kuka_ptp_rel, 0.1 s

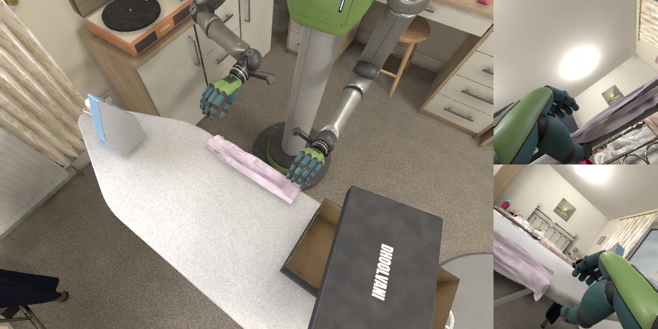R joints 19 41 -63 123 -45 -74 85, 498 -152 916, 70 -8 -71, 71 -8 70, 52, tips 15 14 124, 21 81 125, 4 81 125, -13 81 122, -28 83 109. L joints -6 -3 -2 89 -10 30 8, 572 158 889, 97 -10 -24, -24 2 -97, 60, tips 15 -10 125, 21 -84 126, 4 -85 125, -13 -85 121, -28 -87 109. Camera 900 217 1588, -39 -25 -89, -51 86 -2

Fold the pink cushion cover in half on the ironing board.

R: GRIP(51.6)
L: PTP_REL {A1 -0.23, A2 0.42, A3 -0.56, A4 0.79, A5 1.27, A6 -0.62, A7 -0.98}
L: GRIP(60.2)
